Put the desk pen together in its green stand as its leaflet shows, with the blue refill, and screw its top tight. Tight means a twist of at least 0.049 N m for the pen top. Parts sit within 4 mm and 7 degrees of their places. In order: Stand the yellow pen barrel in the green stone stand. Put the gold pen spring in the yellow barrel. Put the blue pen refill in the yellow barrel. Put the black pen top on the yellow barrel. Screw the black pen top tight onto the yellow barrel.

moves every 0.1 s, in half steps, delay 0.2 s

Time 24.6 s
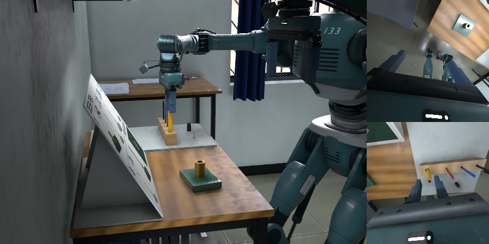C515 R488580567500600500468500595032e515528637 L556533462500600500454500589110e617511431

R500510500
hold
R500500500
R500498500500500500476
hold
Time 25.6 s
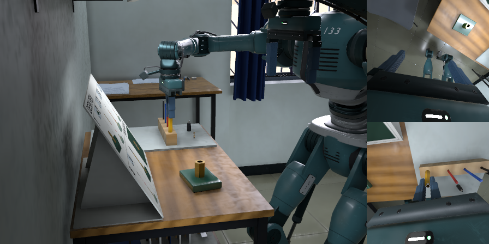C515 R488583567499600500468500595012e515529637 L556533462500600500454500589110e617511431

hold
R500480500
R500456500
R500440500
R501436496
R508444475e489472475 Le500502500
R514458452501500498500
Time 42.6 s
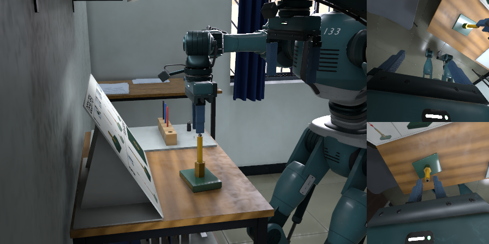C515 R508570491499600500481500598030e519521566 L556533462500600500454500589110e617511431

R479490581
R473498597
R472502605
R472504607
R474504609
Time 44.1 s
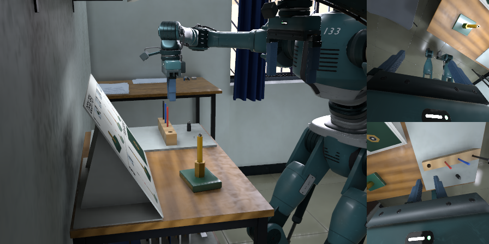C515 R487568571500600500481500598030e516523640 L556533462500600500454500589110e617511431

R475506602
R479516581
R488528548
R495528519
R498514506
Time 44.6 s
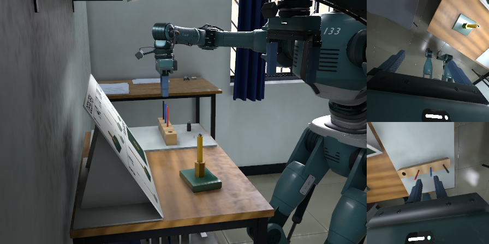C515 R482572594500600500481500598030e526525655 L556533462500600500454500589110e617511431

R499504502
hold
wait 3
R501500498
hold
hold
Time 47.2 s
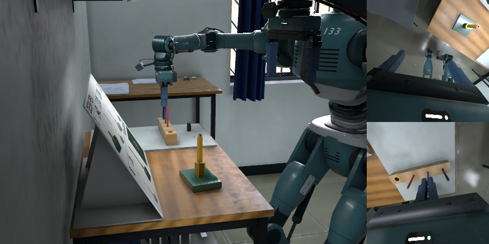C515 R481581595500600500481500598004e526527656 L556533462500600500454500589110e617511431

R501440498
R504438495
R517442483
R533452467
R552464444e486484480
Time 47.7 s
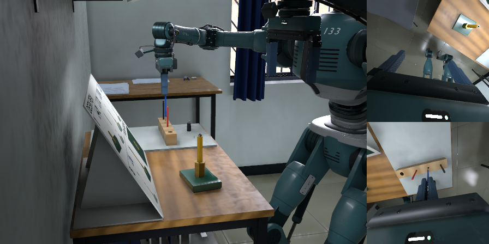C515 R483566593499600500481500598004e525524655 L556533462500600500454500589110e617511431

R565474429
R567480418
R559480411501500498500
R546478405
R534476401e462480415
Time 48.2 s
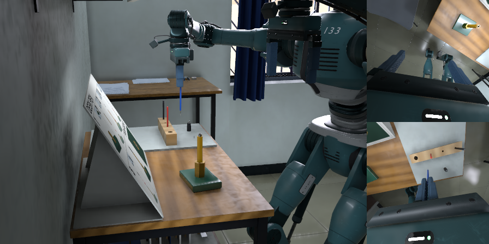C515 R499559574499600501481499598004e519520644 L556533462500600500454500589110e617511431

R524476397e465480408
R514476394498500499500e472476403
R509478393e482462401
R508478394e490460400
R507476393
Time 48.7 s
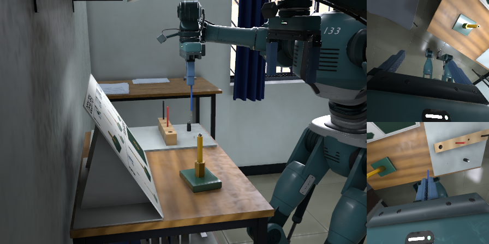C515 R505552546501600501481499598004e510514619 L556533462500600500454500589110e617511431

R508476394
R508476394
R507476393498500499500
R507478393
R507478393
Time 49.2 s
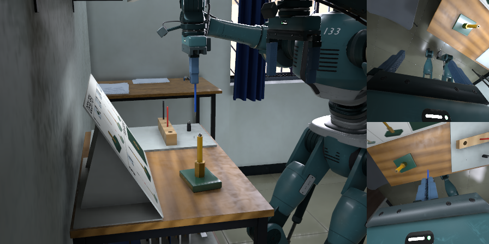C515 R507546517501600501482499598004e512507590 L556533462500600500454500589110e617511431

R507480396
R506486403
R503506434
R500524466
R496522489
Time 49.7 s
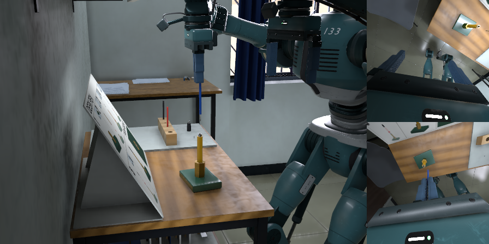C515 R509542492501600501482499598004e524504563 L557533462500600500454500589110e617511431

hold
hold
hold
R499504502
R500508500
R498510499
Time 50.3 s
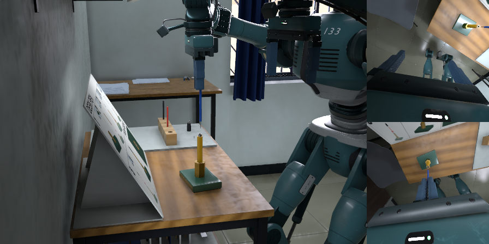C515 R508545490501600500482500598004e524506562 L556533462500600500454500589110e617511431

R498512499
R500512500
R500512500
R500510500
R500510500
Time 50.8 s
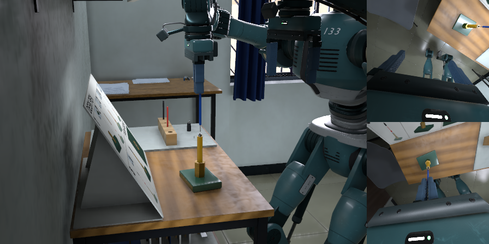C515 R508548490501600500482500598004e524507562 L556533462500600500454500589110e617511431

R500510500
R500512500
R499512502
R499510502
R500510500
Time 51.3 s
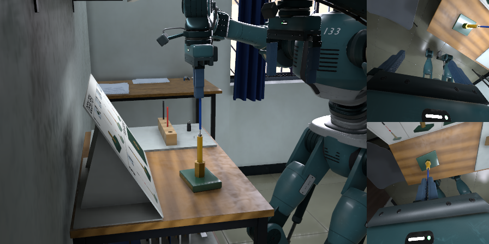C515 R508551490501600500482500598004e523509563 L556533462500600500454500589110e617511431

R500510500
R500508500
R500506500
R500506500
R500508500
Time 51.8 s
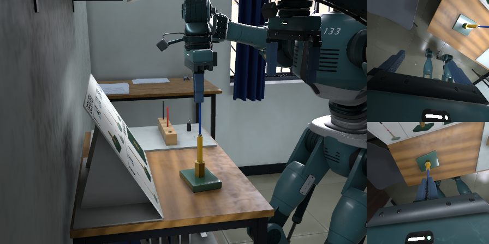C515 R508553490501600500482500598004e522510563 L556533462500600500454500589110e617511431

R500508500
hold
hold
hold
R500516500
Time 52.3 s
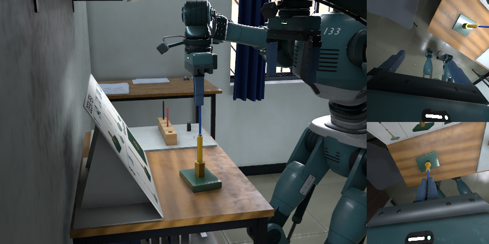C515 R508555490501600500482500598004e522511563 L556533462500600500454500589110e617511431

R500532500
R500546500
R500552500
R500552500
R500548500
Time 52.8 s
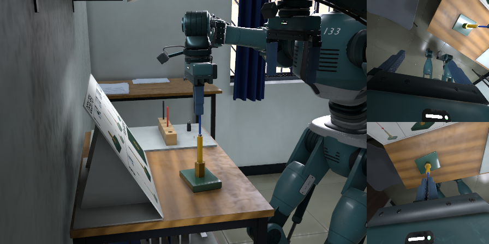C515 R508564490501600500481500598004e521516564 L556533462500600500454500589110e617511431

R500538500
R500526500
R500516500
R500508500502500501515
hold
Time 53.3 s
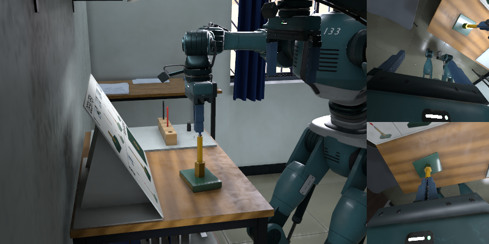C515 R508573490501600500481500598004e520520565 L556533462500600500454500589110e617511431

R500500500500500500500
hold
R500496500500500500517
R499478502
R499462507
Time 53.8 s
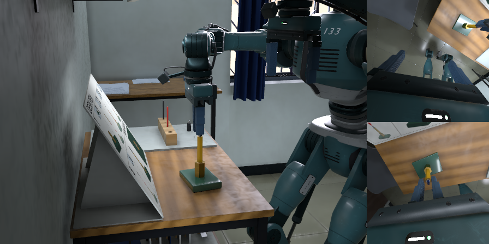C515 R508573490500600501481499598028e520520564 L556533462500600500454500589110e617511431

R499466533
R498484558
R496502583
R496516598
R495522605
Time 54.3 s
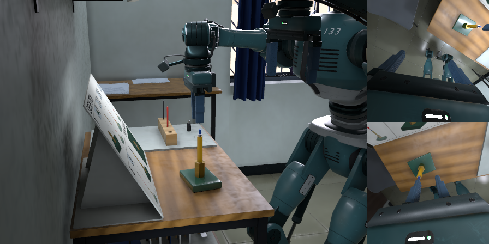C515 R508567502500600501481499598036e514517577 L556533462500600500454500589110e617511431

R496522607500500500500
R496524607e484506609
R496524607
R495524605
R496524607
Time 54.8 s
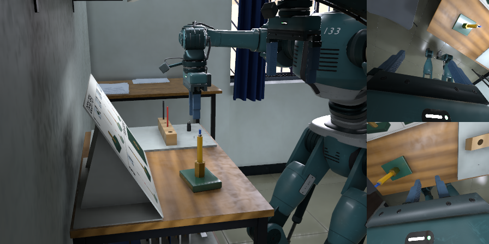C515 R507573530500600500481500598036e508520606 L556533462500600500454500589110e617511431

R496524607
R495522605
R495522605
R495522605
R498524605
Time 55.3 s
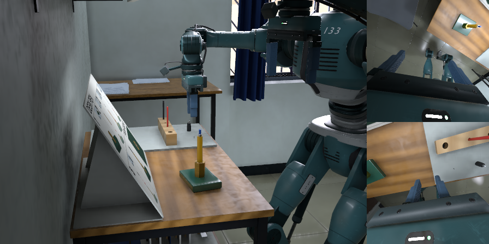C515 R505579559500600500481500598036e514523634 L556533462500600500454500589110e617511431

R496522604500500500500
R495522605
R495522605
R496524601
R496528591
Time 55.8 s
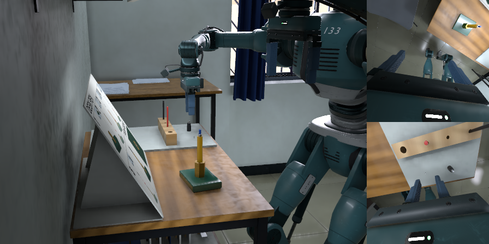C515 R504585588500600499481501598036e529525659 L556533462500600500454500589110e617511431

R498534561
R498536530
R498522509
hold
hold
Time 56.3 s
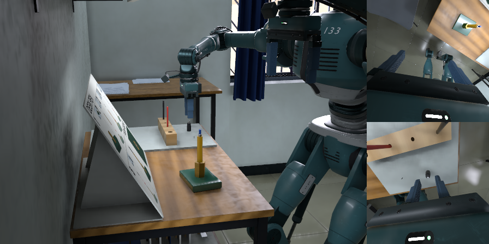C515 R504593602500600500481500598036e539526668 L556533462500600500454500589110e617511431

R501518498500500503490
R501534498
R501540498
R498538499
R500532500
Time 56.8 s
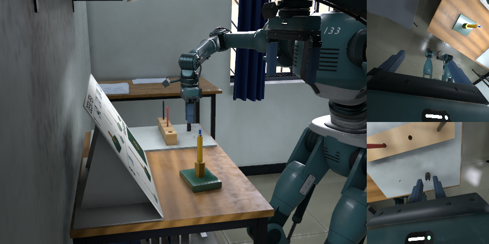C515 R504599601499600500481500598026e538527667 L556533462500600500454500589110e617511431

R500522500
hold
R500502500
hold
R500500500500500500474
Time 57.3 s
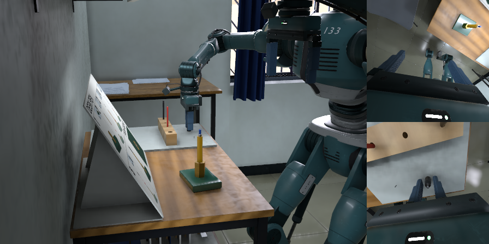C515 R504604601499600500481500598026e537528666 L556533462500600500454500589110e617511431

hold
hold
hold
hold
hold
hold
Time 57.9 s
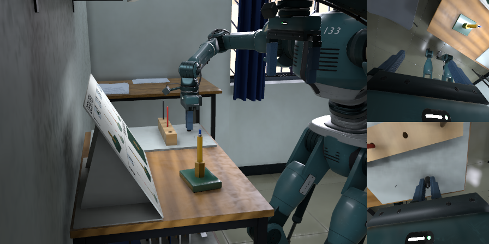C515 R504604601499600500481500598014e537528666 L556533462500600500454500589110e617511431

hold
R500480500
R500458500
R501442496
R502440486501498498500
R501450464501494498500
R503462440500490500500e457494464
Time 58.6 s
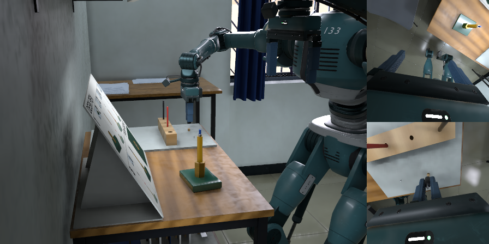C515 R504593600499600500481500598014e538526667 L556533462500600500454500589110e617511431

R504470417500486500500e441492445
R503472403500484500500e433494428
R505474397500482500500e433494418
R505472397500482500500
R504472396500484500500
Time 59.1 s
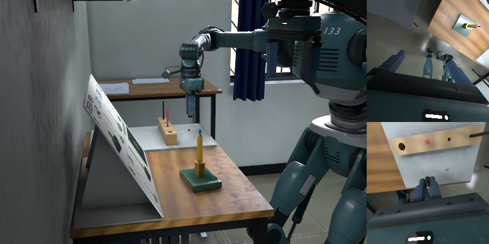C515 R505584578499600501468499595014e523525651 L556533462500600500454500589110e617511431

R505474395500484500500
R505474395499482502500
R505472397497482500500
R505472397498484499500e477480400
R505474397500484500500
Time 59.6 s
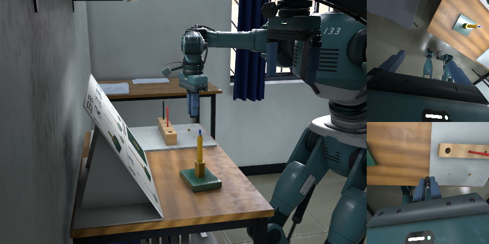C515 R507577550499600500453499588014e511522625 L556533462500600500454500589110e617511431

R505474397499482502500
R505474397499482502500
R505474397500484500500
R505474395500484500500
R504472396499482502500
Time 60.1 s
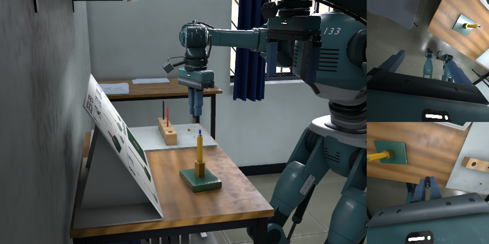C515 R508570522499600501440499580014e509518597 L556533462500600500454500589110e617511431

R505472397497482500500
R504476402497482500500
R504486409499482502500
R502506439499488502500
R500522469499492502500
